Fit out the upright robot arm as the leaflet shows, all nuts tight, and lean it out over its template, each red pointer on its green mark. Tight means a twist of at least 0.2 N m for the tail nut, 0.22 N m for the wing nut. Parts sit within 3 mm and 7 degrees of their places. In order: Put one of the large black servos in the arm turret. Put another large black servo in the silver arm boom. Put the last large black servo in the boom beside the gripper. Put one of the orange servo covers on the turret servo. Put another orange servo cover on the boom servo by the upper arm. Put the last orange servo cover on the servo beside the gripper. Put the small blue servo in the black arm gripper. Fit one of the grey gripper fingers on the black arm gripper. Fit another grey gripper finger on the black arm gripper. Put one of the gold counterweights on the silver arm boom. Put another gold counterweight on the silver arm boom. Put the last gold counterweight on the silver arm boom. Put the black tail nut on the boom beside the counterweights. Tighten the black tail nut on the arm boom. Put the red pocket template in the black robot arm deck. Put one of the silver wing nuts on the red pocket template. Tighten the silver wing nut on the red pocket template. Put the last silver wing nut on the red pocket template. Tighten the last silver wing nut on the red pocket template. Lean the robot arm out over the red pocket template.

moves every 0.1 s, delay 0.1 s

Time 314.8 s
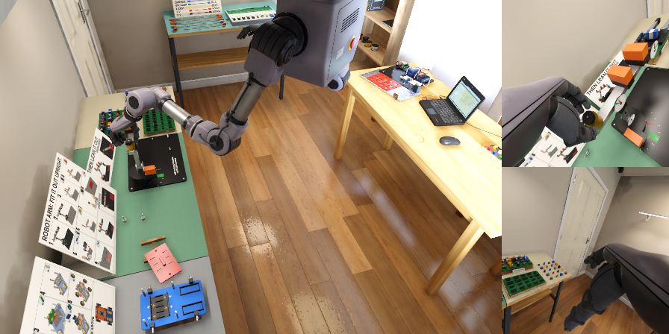C544 R494680641449586502437462568096t515488623i526605624m505606625r484606622l460602603e592691585 L382715504502600500600498496035t515479624i523429625m505429625r487428622l467428610e478685469

L500500501498439501500
L500500500498439501500
L500500501498440501500
L500499501498441501500
L499498501498446500500
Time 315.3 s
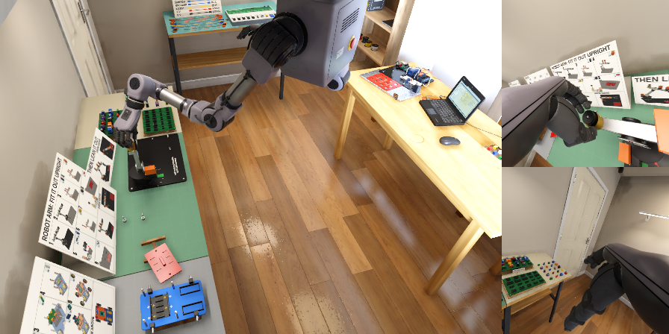C544 R494680641449586502438462568096t515488623i526605624m505606625r484606622l460602603e592691585 L382715505501600500548499588035t515478624i523429625m505429625r487428622l467428610e471679495

L499499500498454500500
L500499499498467500500
L501499499499480499500
L501499500500490499500
L500500500500496500500
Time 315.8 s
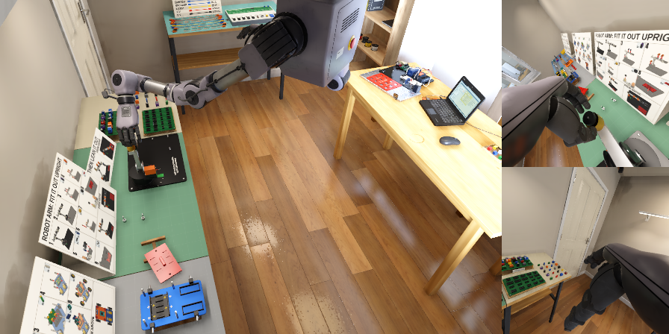C544 R494680641449586502438462568096t515488623i526605624m505606625r484606622l460602603e592691585 L382715504501600499486501599035t515478624i523429625m505429625r487428622l467428610e456663506

hold
L500500500
hold
hold
L499501501
L498501502m500502500r500502500l500501500
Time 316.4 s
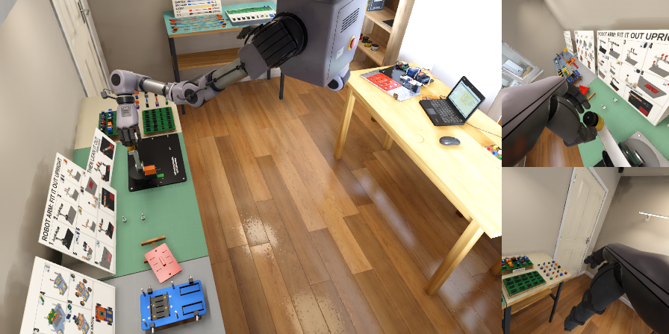C544 R494680641449586502437462568096t515488623i526605624m505606625r484606622l460602603e592691585 L382715504501600499485501599035t515478624i523429625m505429625r487428622l467428610e455662506

L498500501501500500500t500496500i500504500m500505500r500505500l501505500
hold
Lm500505500r500505500l501505500
Lt500497500i500503500m500505500r500505500l501505500
Li500503500m500505500r500505500l501506500
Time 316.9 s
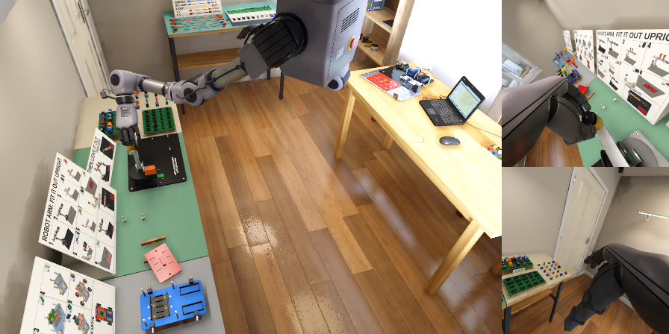C544 R494680641449586502437462568096t515488623i526605624m505606625r484606622l460602603e592691585 L381715505501600500485501599027t515475624i522433625m505434625r487433622l468433610e455661507

Lt500497501i500503501m500500499r500505500l501506500
Lt500497500i500504500m500499499r500505500l501506500
Lt500496500i500505500r500505500l501506500
Lt500495500i500501500r500505500l501506500
Lt500499500i500502499r500499500l500502500
